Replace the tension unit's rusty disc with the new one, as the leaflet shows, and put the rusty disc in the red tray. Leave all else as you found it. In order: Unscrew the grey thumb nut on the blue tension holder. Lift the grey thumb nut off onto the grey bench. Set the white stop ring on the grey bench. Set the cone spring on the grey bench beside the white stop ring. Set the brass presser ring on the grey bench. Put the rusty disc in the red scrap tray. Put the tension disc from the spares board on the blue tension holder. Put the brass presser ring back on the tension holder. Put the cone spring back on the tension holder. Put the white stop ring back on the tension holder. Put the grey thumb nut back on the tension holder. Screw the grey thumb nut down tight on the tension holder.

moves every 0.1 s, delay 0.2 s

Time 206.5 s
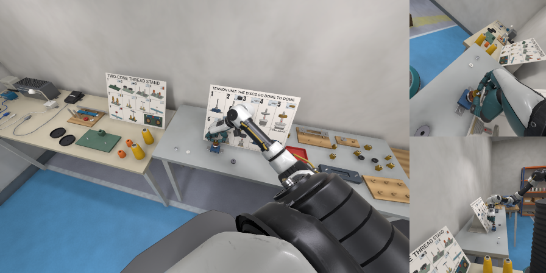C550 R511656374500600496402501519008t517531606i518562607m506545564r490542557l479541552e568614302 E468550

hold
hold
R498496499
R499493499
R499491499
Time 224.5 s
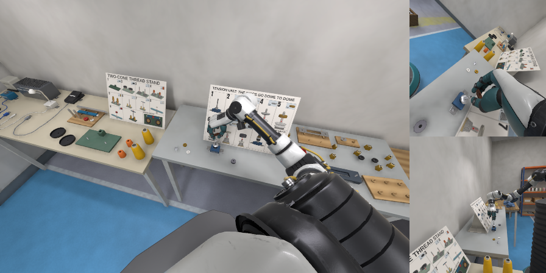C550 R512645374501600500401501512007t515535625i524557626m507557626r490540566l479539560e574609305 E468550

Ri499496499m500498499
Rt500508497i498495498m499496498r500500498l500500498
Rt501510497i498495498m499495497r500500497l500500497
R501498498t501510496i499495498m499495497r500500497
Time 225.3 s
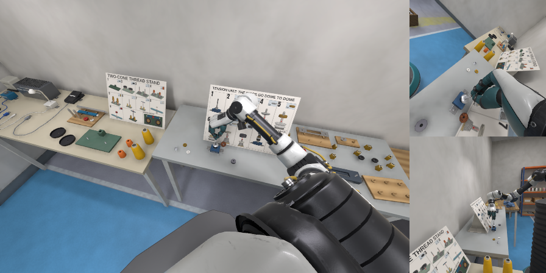C550 R512645374501600501401500512000t515543624i524550625m506550625r490540563l479539557e575608305 E468550

R505499496r500500497l500500498
R505499496501500500500l500500498
R505499496501500499500r500501498l500501498
R506499496
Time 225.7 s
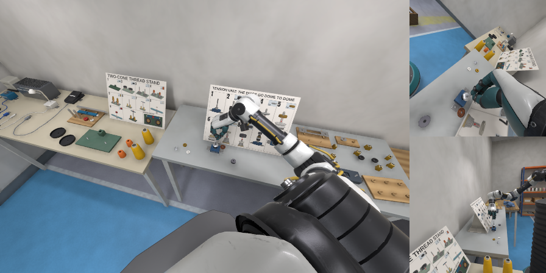C550 R514645373500600502401500512000t515543624i524550625m506550625r490540559l479539554e579605304 E468550

R506500496501500500500r500501499l500501499
R506500496502500500500r499501499l500501499
R505500496
R505500496r500501499l500501499
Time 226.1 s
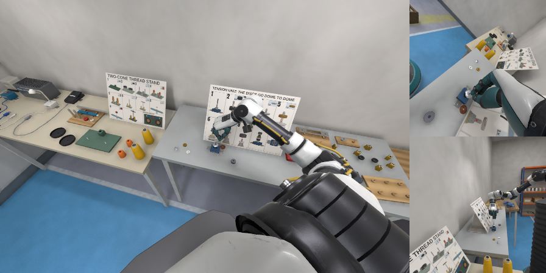C550 R517645372501600503401501513000t515543624i524550625m506550625r490541557l479540552e583601303 E468550

R506500496501500500500r500501499
R506500497r500502499
R506500496501500500500
R505500496501500500500
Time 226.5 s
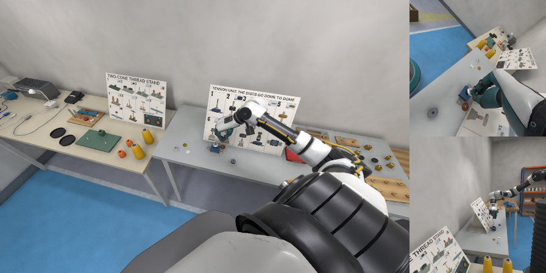C550 R519646370501600505401500513000t515543624i524550625m506550625r490542556l478542551e588597302 E468550

R505500496
R505502496501500500500
R505504496501500500500
R505505496502500500500
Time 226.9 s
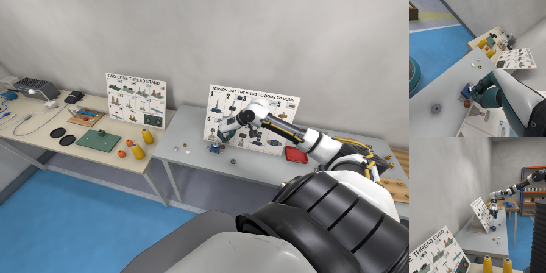C550 R522646369501600506401500513000t515543624i524550625m506550625r490543556l478542551e592591301 E468550

R505506496
R504507496
R504507497501500499500
R503508497
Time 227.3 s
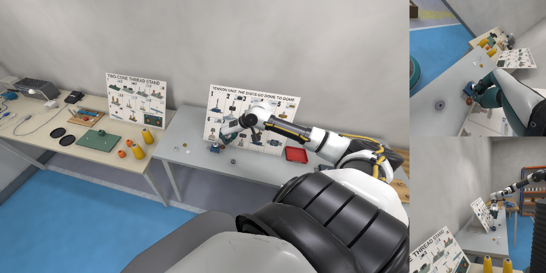C550 R524649368501600508401500512000t515543624i524550625m506550625r490543556l478542551e595585301 E468550

R502507498
R502507498
R502507498
R501507498
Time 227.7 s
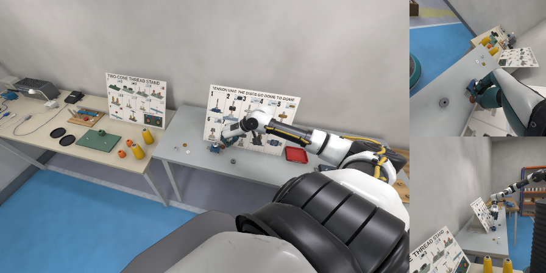C550 R526652367502600509401501512000t515543624i524550625m506550625r490543556l478542551e596586299 E468550

R500507498
R500506499
R500506499
R500506499
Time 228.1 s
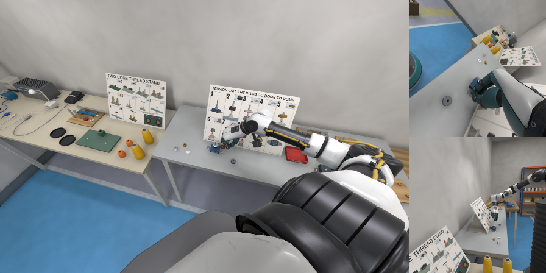C550 R527655366502600509401501512000t515543624i524550625m506550625r490543556l478542551e595589298 E468550

R500505499
R499505499
R499504499
R499504499
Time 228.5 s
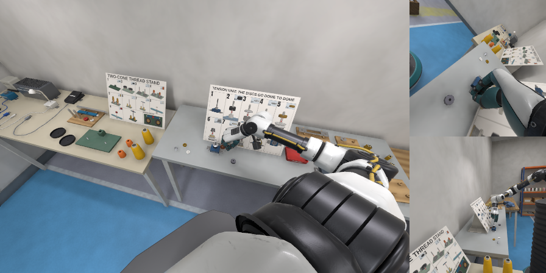C550 R527658366502600509401501513000t515543624i524550625m506550625r490543556l478542551e594592297 E468550

R499503499
R499503499
R500503499
hold
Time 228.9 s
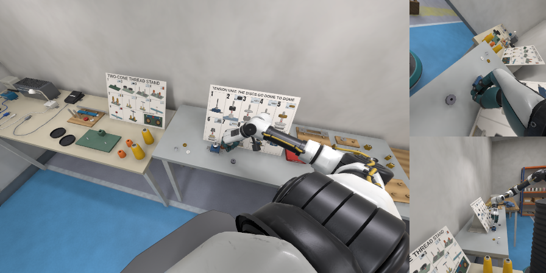C550 R527660366502600509401501513000t515543624i524550625m506550625r490543556l478542551e593595296 E468550

hold
hold
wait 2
R498499500
hold
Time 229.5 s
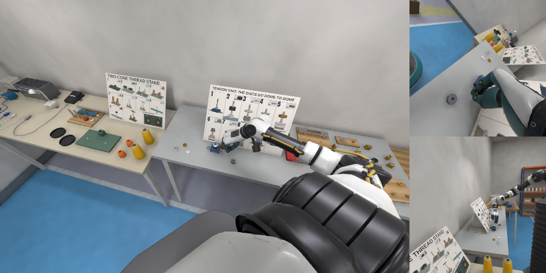C550 R528662366502600509401501513000t515543624i524550625m506550625r490543556l478542551e593595295 E468550

hold
hold
R498497499499502500500
R498495499499504501500
R498494499499506501500
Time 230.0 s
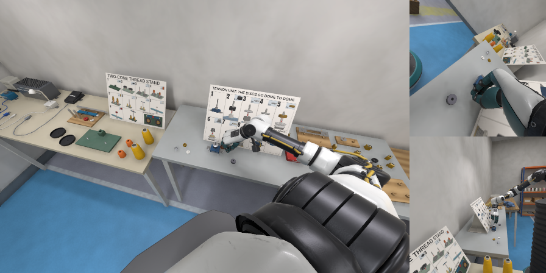C550 R528662366502600509401501512000t515543624i524550625m506550625r490543556l478542551e592596295 E468550

R497493500498507501500
R497493500498508500500
R497492500498509500500
R497492499498510500500
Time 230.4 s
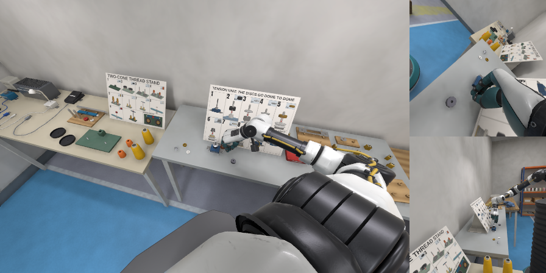C550 R527660365501600507402500520000t515543624i524550625m506550625r490543556l478542551e594594295 E468550

R497492499498510501500
R498492499498511501500
R498492499498511501500
R498493498498512500500
